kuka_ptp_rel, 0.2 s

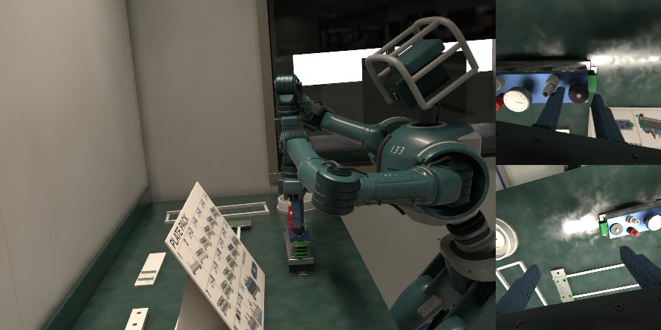R joints 108 42 -71 106 -66 115 -108, 379 -173 1038, 0 0 -100, 0 100 0, 110. L joints 98 31 -81 111 -79 100 -112, 384 80 915, 0 0 -100, 24 97 0, 38. Torso joints 255. Base. Camera 461 1409 1365, 3 -98 -21, -100 -1 -8

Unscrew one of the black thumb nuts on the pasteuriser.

L: PTP_REL {A1 -1.59, A2 0.05, A3 1.84, A4 0.23, A5 -0.88, A6 1.13, A7 -23.62}
